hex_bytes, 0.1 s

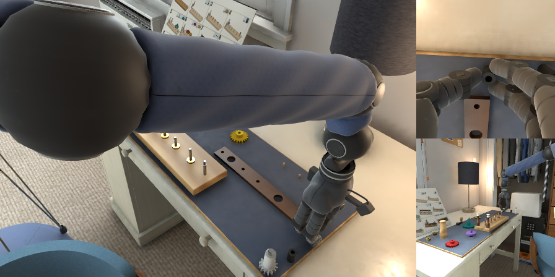R 230 660 451, 0 100 0, -79 0 -61, 7, tips 0 -16 177, 15 14 178, -15 14 178. Base. Camera 701, -1 66 75, 100 1 0

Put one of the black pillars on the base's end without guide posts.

800800800800800800FFF8007BE801800817801800825801800800800
